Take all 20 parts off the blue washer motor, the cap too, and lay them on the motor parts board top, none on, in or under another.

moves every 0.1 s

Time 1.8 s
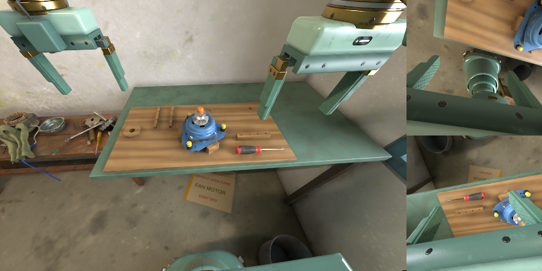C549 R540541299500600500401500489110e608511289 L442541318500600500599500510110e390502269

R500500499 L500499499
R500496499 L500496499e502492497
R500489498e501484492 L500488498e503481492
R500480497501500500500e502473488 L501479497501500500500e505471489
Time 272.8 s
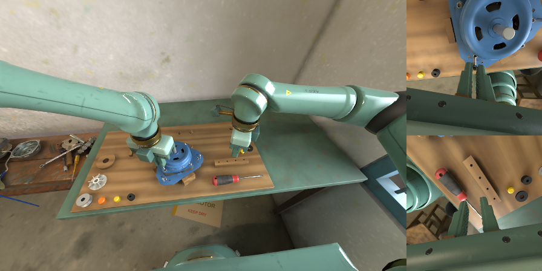C549 R527599316500600500528500596020e598546303 L465599306500600500597500475008e401515286

L481487514493494501500
L471500522489491501500
L465509528488490501500
L462515531487489501500
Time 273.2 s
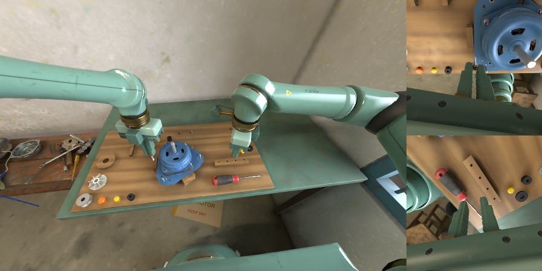C549 R527599316500600500528500596020e598546303 L455597315500599486599498487008e398517285

L461518530487489501500
L462519530488489501500e504528510
R499500499 L463520530488489502500e508533511
R491501499500502500500 L467519527489490502500e514535514
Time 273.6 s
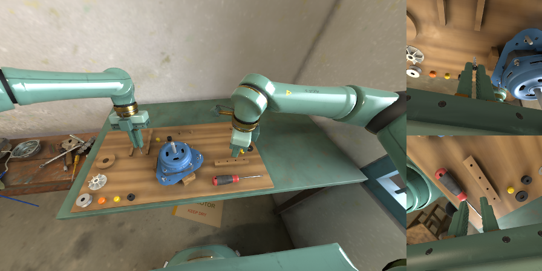C549 R527599316500600500528500596020e598546303 L440604326503595469600498502008e399529289

R482502498500504500500 L472519523490491502500e517536512
R469504496500505500500 L481524514494495501500e514534509
R459505494500507500500 L490528507498498501500
R454505493500508500500 L496525507
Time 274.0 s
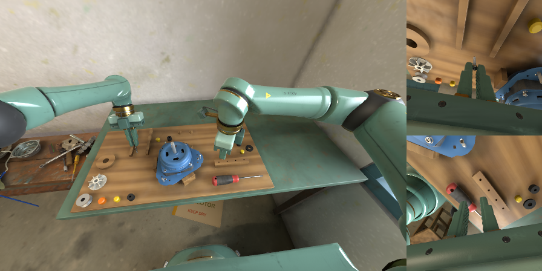C549 R514601315500600500535500594020e586548308 L430615335505590457599500513008e405543292

R453505494500508500500 L499520509
R454506494501508501500 L500517511e516521504
R456505494501507501500 L499516512e519523503
R465504495500506501500 L499519508e519522503
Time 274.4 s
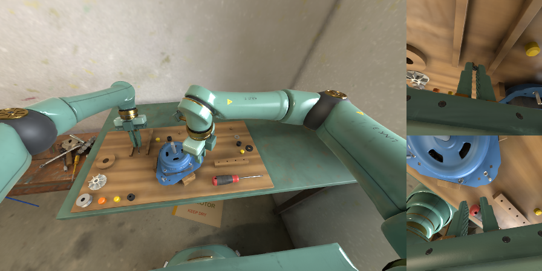C549 R495603313500600500546500589020e567551312 L429622340505590458599500513008e413551295

R477502497500504500500 L499519503e515517502
R489501498 L500511501e508509501
Le502502500
hold
